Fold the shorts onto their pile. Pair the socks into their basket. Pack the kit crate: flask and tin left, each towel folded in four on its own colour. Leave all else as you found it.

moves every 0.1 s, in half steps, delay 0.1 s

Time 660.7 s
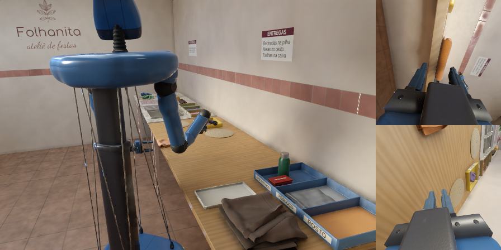C516 R516650717489569572490428568018e481636612 L424680734596506527506400501056e367636651

hold
hold
L510498503
L520496505
L528494508
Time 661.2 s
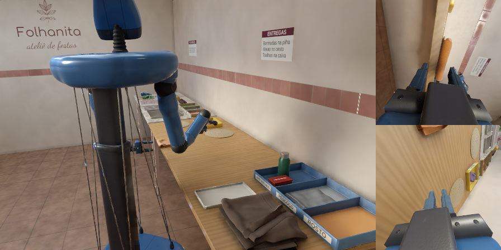C516 R516650717489569572490428568018e481636612 L424680735596507527506400501053e367636651

L532494508500500500497
L530496508500500500507
L526498506
L520498505
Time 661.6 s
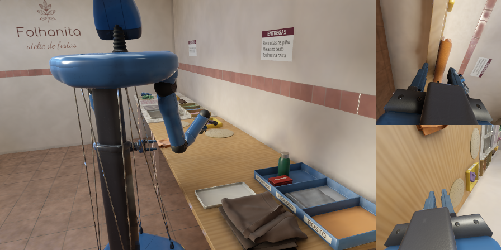C516 R516650717489569572490428568018e481636612 L431679736596507527506400501050e369636653

L518496505
L516498505
L514498503500500500503
L510498501
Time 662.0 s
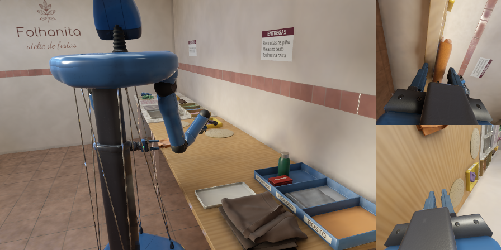C516 R516650717489569572490428568018e481636612 L435679738596506527506400501050e370635655

L506498500500500500495
hold
L500500500
L500500500500500500505
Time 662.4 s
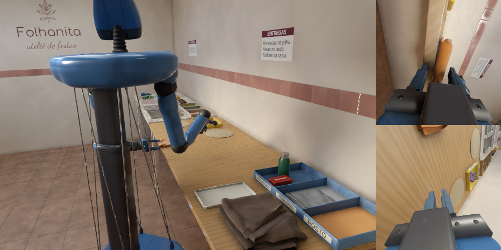C516 R516650717489569572490428568018e481636612 L437679738596506527506400501053e371635655

hold
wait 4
L500500500500500500494
hold
hold
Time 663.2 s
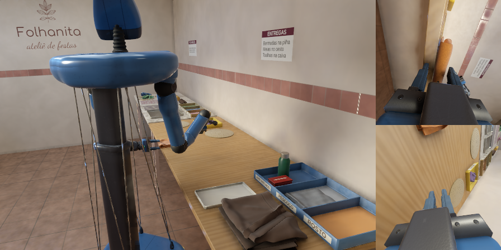C516 R516650717489569572490428568018e481636612 L437679738596506527506400501045e371635655

L500500498
L500500498500500500495
L500502500
L500502500500500500495
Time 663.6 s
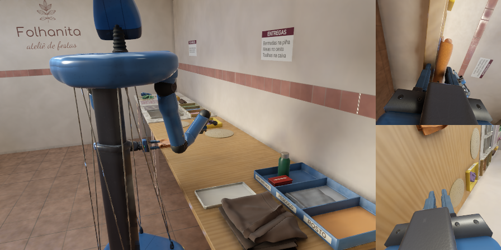C516 R516650717489569572490428568018e481636612 L437679738596507527506400501037e371635655

hold
L500500500500500500495
hold
L500502500
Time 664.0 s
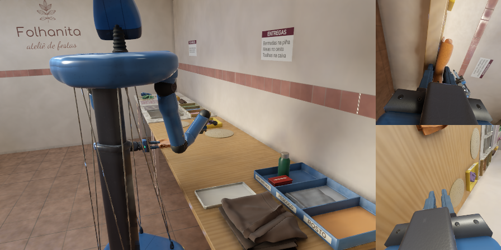C516 R516650717489569572490428568018e481636612 L437679738596506527506400501028e371635655

L500502500500500500493
hold
hold
L500500500500498500495
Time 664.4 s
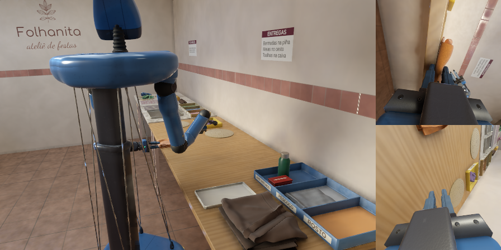C516 R516650717489569572490428568018e481636612 L437679738596506527506400501021e371635656

hold
L500502500
hold
L500502500500500500492
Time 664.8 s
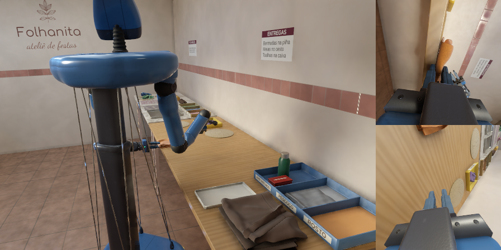C516 R516650717489569572490428568018e481636612 L437679738596506528506400501019e371635655

hold
L498502498
hold
L500502498500500502492
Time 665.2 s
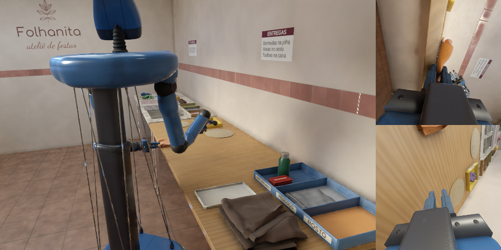C516 R516650717489569572490428568018e481636612 L437679738596506528506400501015e371635655

hold
hold
hold
L500500500500502500494
hold
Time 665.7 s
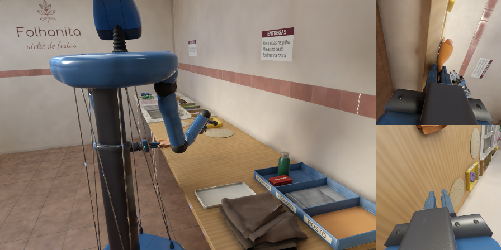C516 R516650717489569572490428568018e481636612 L437680738596506528506400501011e371635655

L500500500500500502495
L500500500500500502495
L500500498500500500495
L500500500
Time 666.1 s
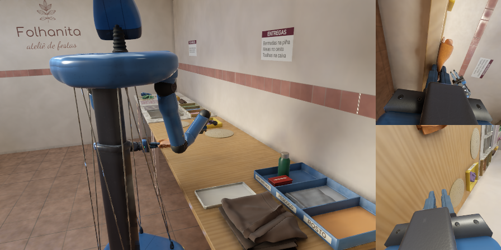C516 R516650717489569572490428568018e481636612 L437679738596506527507400501010e371635655

hold
hold
hold
R502494498500502500500 L500496500500500504500
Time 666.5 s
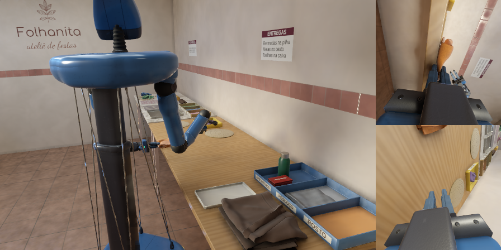C516 R516650717489569572490428568018e481636612 L437679738596506527506400501010e371635655

R502490494 L500490500497500508500
R501488490502504500500 L502486502497500510500
R501484488502506500500 L504484502497500512500
R503482486502506500500 L506482498495500514500
